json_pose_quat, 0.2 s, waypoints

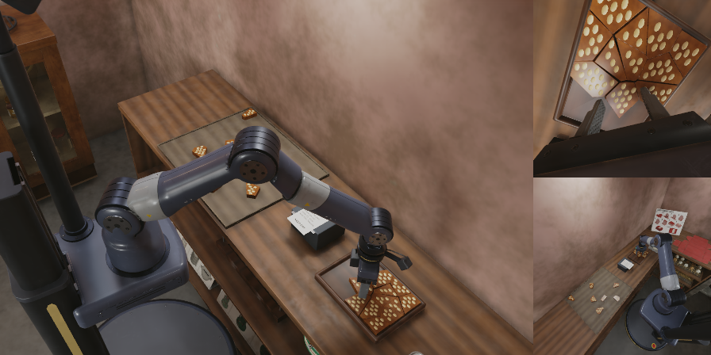R 545 -336 41, 0 0 -100, -66 -75 0, 62. Base. Camera -34 -854 1130, 35 63 -69, 87 -49 0
{"arm": {"position": [0.545, -0.336, 0.041], "rotation": [0.002, 0.936, -0.352, 0.001], "gripper": 0.062}, "base": [0.000, 0.000, 0.000]}

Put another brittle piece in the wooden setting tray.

{"arm": {"position": [0.545, -0.336, 0.044]}}
